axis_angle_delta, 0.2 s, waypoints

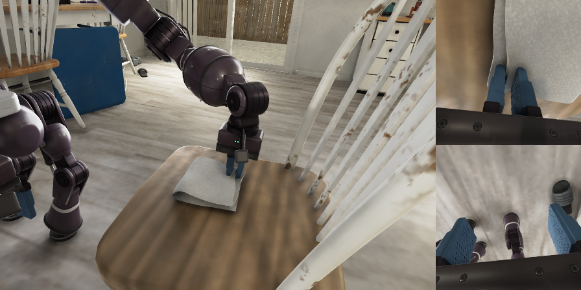R 546 -220 533, 0 0 -100, 0 -100 0, 94. L 793 160 481, -7 -1 -100, -99 -10 7, 12. Camera 932 -378 836, -29 83 -47, 94 35 5

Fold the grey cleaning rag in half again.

right position: 0.0 0.0 0.0
left position: -0.1 0.0 -0.4; rotation: 0.55 0.84 -0.01 0.5; gripper: 0.6
